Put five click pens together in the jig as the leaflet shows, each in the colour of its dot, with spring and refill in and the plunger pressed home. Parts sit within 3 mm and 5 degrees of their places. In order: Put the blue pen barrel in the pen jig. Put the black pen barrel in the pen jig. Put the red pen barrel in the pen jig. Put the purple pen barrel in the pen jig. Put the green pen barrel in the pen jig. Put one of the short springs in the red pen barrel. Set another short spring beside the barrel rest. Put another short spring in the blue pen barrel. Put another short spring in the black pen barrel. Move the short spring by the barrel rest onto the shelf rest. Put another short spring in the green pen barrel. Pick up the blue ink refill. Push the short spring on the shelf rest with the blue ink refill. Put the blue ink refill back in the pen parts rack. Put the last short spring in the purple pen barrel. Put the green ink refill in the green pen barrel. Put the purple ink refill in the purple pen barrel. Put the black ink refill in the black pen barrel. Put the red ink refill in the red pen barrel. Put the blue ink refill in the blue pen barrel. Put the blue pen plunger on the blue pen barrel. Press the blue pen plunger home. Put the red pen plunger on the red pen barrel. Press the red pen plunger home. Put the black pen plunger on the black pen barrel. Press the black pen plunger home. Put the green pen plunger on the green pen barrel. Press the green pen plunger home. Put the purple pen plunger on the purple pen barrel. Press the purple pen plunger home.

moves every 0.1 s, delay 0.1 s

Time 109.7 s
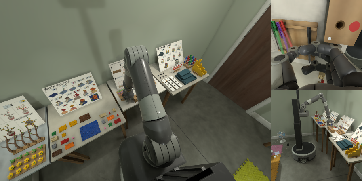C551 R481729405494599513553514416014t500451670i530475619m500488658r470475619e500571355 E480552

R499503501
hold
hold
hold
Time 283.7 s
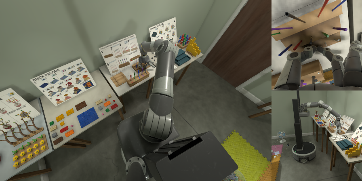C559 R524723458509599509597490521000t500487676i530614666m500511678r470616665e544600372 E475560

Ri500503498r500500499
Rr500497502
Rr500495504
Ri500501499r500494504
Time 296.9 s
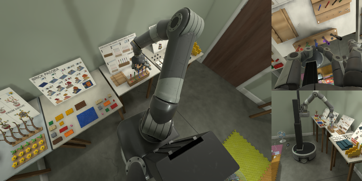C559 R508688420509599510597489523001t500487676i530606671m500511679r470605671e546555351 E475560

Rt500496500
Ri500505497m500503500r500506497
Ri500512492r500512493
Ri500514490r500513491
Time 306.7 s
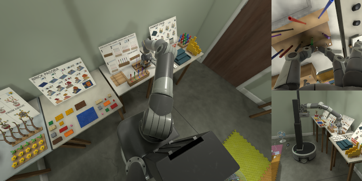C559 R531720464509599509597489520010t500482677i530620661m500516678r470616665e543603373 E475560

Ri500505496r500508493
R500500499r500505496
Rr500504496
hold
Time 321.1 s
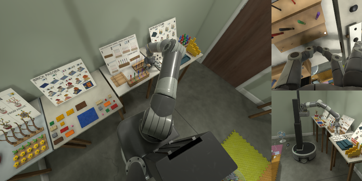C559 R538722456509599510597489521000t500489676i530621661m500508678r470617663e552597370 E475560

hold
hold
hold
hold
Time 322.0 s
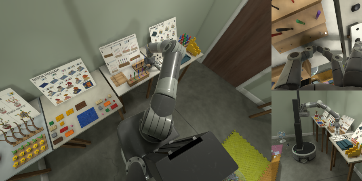C559 R538723455509599510597489521000t500488676i530621661m500509678r470617663e553598369 E475560

Rt500495500i500502498m500506500r500503498
Rt500496500i500503497r500505496
Rr500505495
Ri500505496r500504496
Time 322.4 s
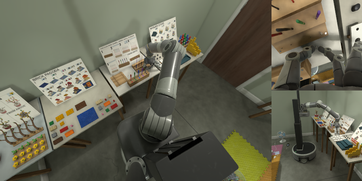C559 R538723455509599510597489521008t500483676i530620661m500515678r470621660e553598369 E475560

hold
hold
hold
hold
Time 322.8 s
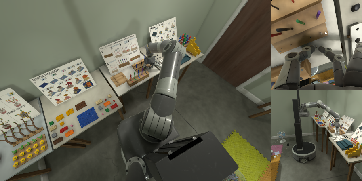C559 R538723456509599510597489521009t500482676i530625657m500515678r470624657e553598370 E475560

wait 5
R500501500
R499502501
R499502501
hold
hold
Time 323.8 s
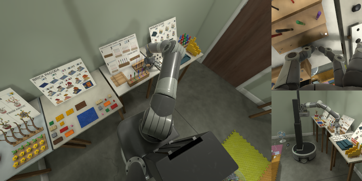C559 R538724456509599510597489521009t500482676i530625657m500515678r470624657e552599370 E475560

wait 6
Rt500505500m500495500
hold
Rt500505500m500495500
Rt500505500m500495500
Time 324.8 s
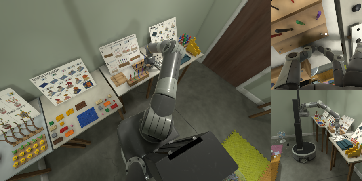C559 R538724456509599510597489521004t500485676i530625657m500512678r470624657e552599370 E475560

Rt500501499i500499501m500497499
Ri500497502r500498502
Rt500502499i500497503m500497499r500496503
Ri500496503r500495504
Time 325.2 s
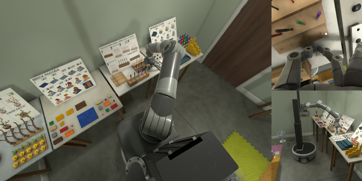C559 R538724456509599510597489521000t500488676i530624658m500509678r470624657e552599370 E475560

Ri500496503r500496503
Ri500498501r500498502
hold
Ri500506495r500499501
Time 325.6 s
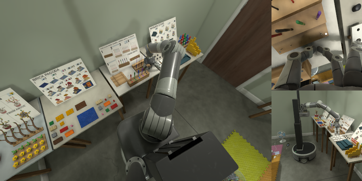C559 R538724456509599510597489521000t500488676i530615665m500509678r470619661e552599370 E475560

hold
hold
hold
hold
R500488500500501500500t500504499m500495498
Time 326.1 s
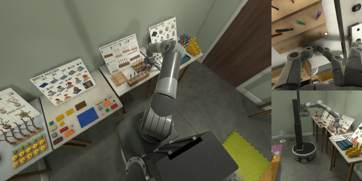C559 R538724456509599510597489521000t500488676i530618663m500509678r470618662e552599370 E475560

R500477500500502500500t500511495i500502498m500483492r500498502
R500475498499505500500t500520490i500499500m500471483r500493505
R500482496497508499500t500525487i500496503m500463477r500492506
R500488497497509499500t500524487i500496503m500464477r500492505
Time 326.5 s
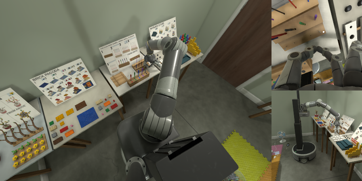C559 R538715455510599508598489515000t500490675i530614666m500507677r470614665e552593369 E475560

R499492496497508499500i500497502r500492505
R500495495498507499500i500498501r500492505
R500498496498505500500r500492505
R500499497499503500500i500501499r500492504
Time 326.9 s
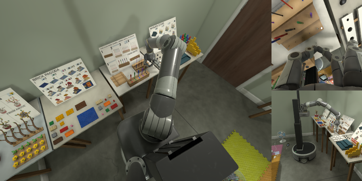C559 R538712453512599504599488504000t500491675i530606672m500507677r470605671e550591369 E475560

Rr500494503
Rr500495502
Rr500496502
Rt500518491m500469482
Rt500510497i500510493m500481491r500503499
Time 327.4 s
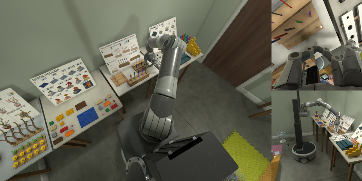C559 R538712452512599503599488502000t500491675i530603674m500507677r470596676e550590369 E475560

R500500500t500478509i500508495m500514505r500514492
Rt500440508i500515489m500550508r500521487
Rt500427503i500520485m500578502r500521486
Rt500436495i500516487r500516489
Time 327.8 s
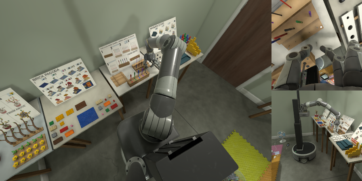C559 R538712453512599503599488502051t500460685i530611668m500535685r470611667e550590369 E475560

Rt500464492i500512490m500541492r500510492
Rt500480493i500505496
Rt500489495i500503497
Rt500499498i500501499m500498499
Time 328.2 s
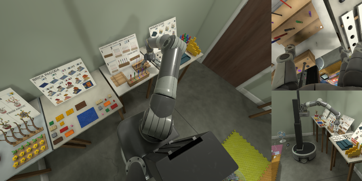C559 R538712453512599503599488502152t500411678i530624658m500589679r470624658e550590369 E475560

Rt500509498m500489499
Rt500510499
Rt500510499m500490499
Rt500508500m500489500
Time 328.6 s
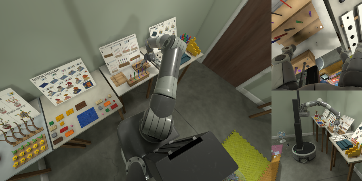C559 R538712453512599503599488502137t500419676i530625657m500579678r470624657e550590369 E475560

Rt500508500m500488500
Rt500507500m500488500
Rt500506500m500489500
Rt500507500m500488500
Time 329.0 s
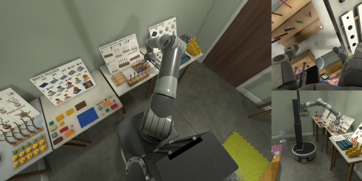C559 R538712453512599503599488502114t500427676i530625657m500565678r470624657e550590369 E475560

Rt500507499m500488500
Rt500508499m500488500
Rt500509499m500488496
Rt500509500m500488491
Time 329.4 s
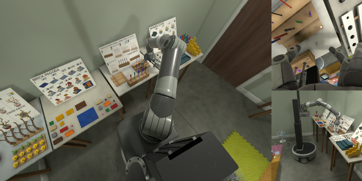C559 R538712453512599503599488502092t500435676i530625657m500551678r470624657e550590369 E475560

Rt500510500m500487485
Rt500510500m500488486
Rt500510500m500489491
Rt500511494m500490496
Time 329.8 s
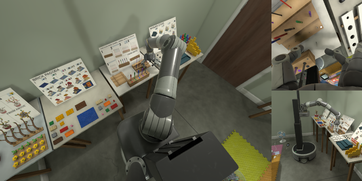C559 R538712453512599503599488502064t500446676i530625657m500534662r470624657e550590369 E475560

Rt500512489m500491499
Rt500512485m500493500
Rt500513487m500495500
Rt500510492m500495500
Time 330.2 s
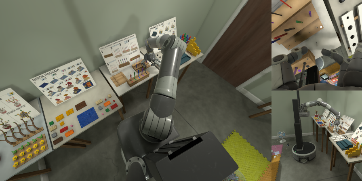C559 R538712453512599503599488502039t500461664i530625657m500524660r470624657e550590369 E475560

Rt500507496
Rt500505499m500497500
Rt500505501
Rt500507501
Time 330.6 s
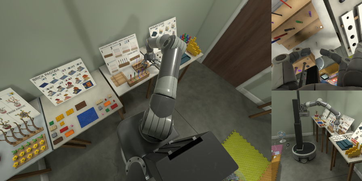C559 R538712453512599503599488502026t500470657i530625657m500520660r470624657e550590369 E475560

hold
Rt500505500
Rt500500499m500499499
Rt500502498i500497502m500495497r500497502
Rt500500499i500499500m500499499r500501500
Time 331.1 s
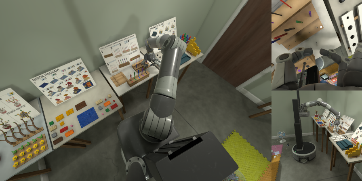C559 R538712453512599503599488502019t500476658i530625657m500519660r470624657e550590369 E475560

Rt500503499i500498502m500496499r500498502
Rt500502501i500502498m500503502r500502498
Rr500501499
R500501499
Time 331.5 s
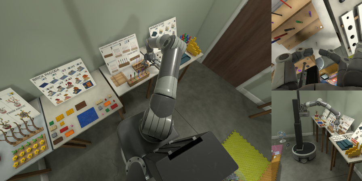C559 R538712453512599503599488502015t500478657i530623658m500516659r470623658e550590369 E475560

R501505498
R501509497
R501513497e504509501
R501516498
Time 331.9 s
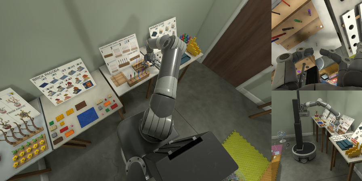C559 R538714452512599503599488502017t500478658i530624657m500519660r470624657e550591369 E475560

R501517498
R501516499
R501514499
R500513499
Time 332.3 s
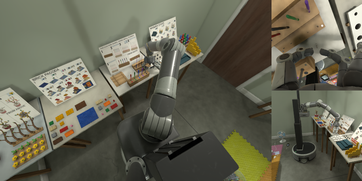C559 R539721451512599503599488502017t500478658i530624657m500519660r470624657e551596370 E475560

R500511499
R500508500
R500504500
hold
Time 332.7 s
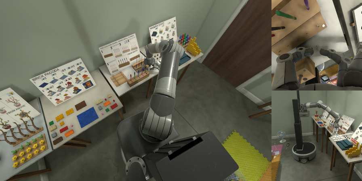C559 R539726451512599503599488502017t500478658i530624657m500519660r470624657e550599370 E475560

hold
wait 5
R501504500
R501507501
R501507501
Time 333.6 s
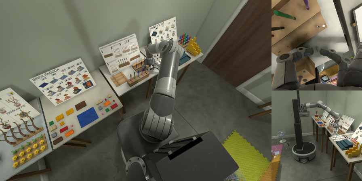C559 R539727451512599503599488502017t500478658i530624657m500519660r470624657e550600371 E475560

R500505501
R500503500
R499502500
hold
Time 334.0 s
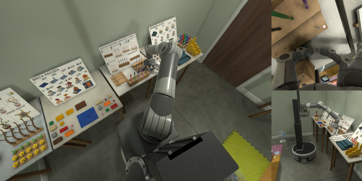C559 R539729451512599503599488502017t500478658i530624657m500519660r470624657e550602371 E475560

R500501500
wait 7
R500501500
R500502500
hold
hold
Rt500504501m500496500
Rm500495500
Rt500504501m500495500
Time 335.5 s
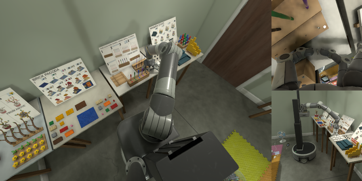C559 R539729452511599503599489502016t500479657i530624657m500519660r470624657e550602371 E475560

Rt500504500m500495500
Rm500495500
Rt500503500m500495500
Rt500503500m500495499
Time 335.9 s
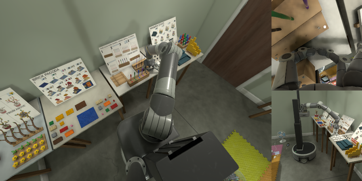C559 R539729452511599503599489502006t500484658i530624657m500513660r470624657e550602371 E475560

Rt500504501m500496500
hold
Rt500504500
Rt500499500m500498499
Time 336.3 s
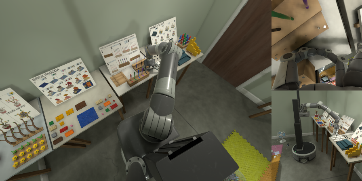C559 R539729451511599503599488502000t500487658i530624657m500508660r470624657e550602371 E475560

Rt500501499i500498502m500495497r500497503
Rt500502498i500495504m500494496r500493506
Ri500493506r500493506
Ri500492506r500492506
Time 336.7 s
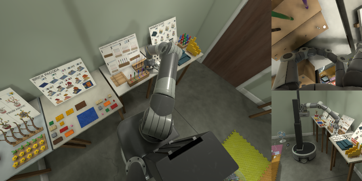C559 R539729451511599503599488502000t500487658i530623657m500508660r470623658e550602371 E475560

Ri500492506m500495498r500492506
Ri500492506r500492506
Ri500493505r500492505
Ri500492505r500492505
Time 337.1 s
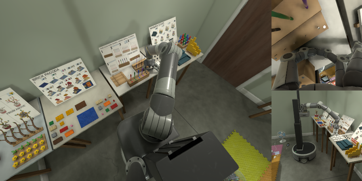C559 R539730451512599503599488502000t500488657i530613665m500506659r470612667e549602371 E475560

Ri500492505r500493504
R500498500i500493504r500492504
R500496500i500494504
R500494500
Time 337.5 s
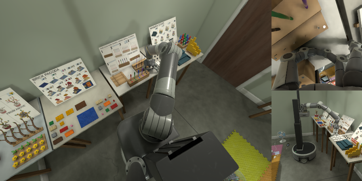C559 R539729451512599503599488502000t500488657i530604671m500505659r470605671e549602371 E475560

R500493500
R500491501
R501490501
R501489500
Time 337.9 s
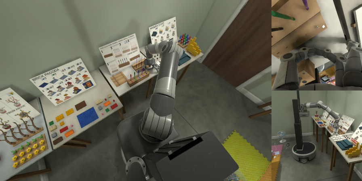C559 R539726451512599503599488502000t500488657i530601674m500505659r470600673e550600371 E475560

R500490500
R500494500
R500498500
hold
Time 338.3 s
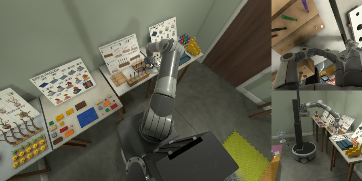C559 R539722452512599503599488502000t500488657i530600674m500505659r470600673e550597370 E475560

hold
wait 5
R500487502e504494498
R499474504501500501500e506485495
R498466502503499501500e505476492
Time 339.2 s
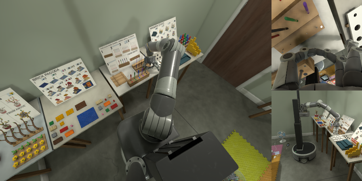C559 R539719452511599503599488502000t500488657i530600674m500505659r470600673e551597369 E475560

R496464499503498501500e505471489
R495461500505498502500e508467486
R496461501507498503500e512466483
R496463499509497504500e515466480
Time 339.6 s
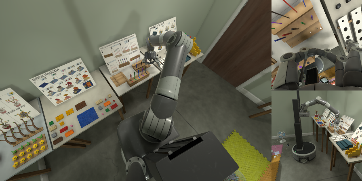C559 R538703453509599511599491504000t500488657i530600674m500505659r470600673e553583365 E475560

R495464499511496505500e516467476
R495468498512495505500e516470475
R495474496513495505500e516474476
R494479496513495505500e516477477
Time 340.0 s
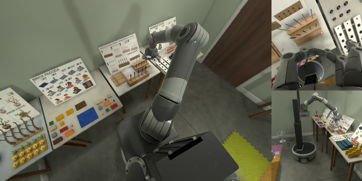C559 R535687453501596528599496510000t500488657i530600674m500505659r470600673e560569355 E475560

R495482495513495505500
R496483495513496506500
R497484494513496506500
R496485493513495505500
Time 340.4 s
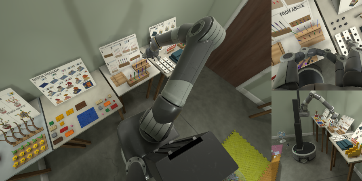C559 R533680451492588546599501516000t500488657i530600674m500505659r470600673e565559345 E475560

R496488492513495505500
R495493491513495505500
R494496491512495506500
R493497490512495506500e475487499
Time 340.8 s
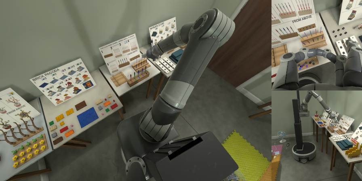C559 R530675448482577562597504524000t500488657i530600674m500505659r470600673e563551339 E475560

R495498489513495505500e481492501
R496498489514495505500
R497499489514496505500
R497501487513496505500
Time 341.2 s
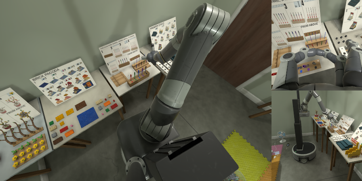C559 R528673444471562573595506532000t500488657i530600674m500505659r470600673e556547339 E475560

R496501487513495505500
R496501488514495505500
R496502489514495505500
R495503490513495506500
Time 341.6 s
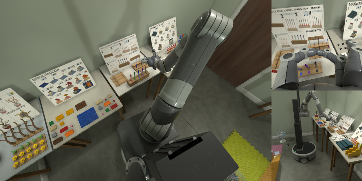C559 R526672438463544582592505539000t500488657i530600674m500505659r470600673e562551340 E475560

R494503490513495506500
R493503490514495505500
R491504490514495505500
R490507489514495506500e524538509
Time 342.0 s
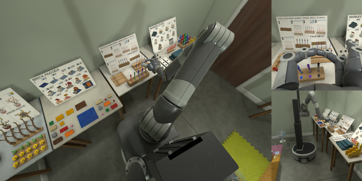C559 R523673434454524586588503547000t500488657i530600674m500505659r470600673e573562342 E475560

R490509488513495506500
R489513489513495505500
R491516490511495505500
R494519493507497503500
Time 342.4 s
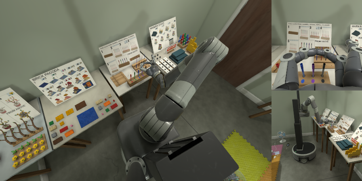C559 R519676429447504585585500553000t500488657i530600674m500505659r470600673e582579346 E475560

R497520497503499501500
R499517499
R500513500
R500507500
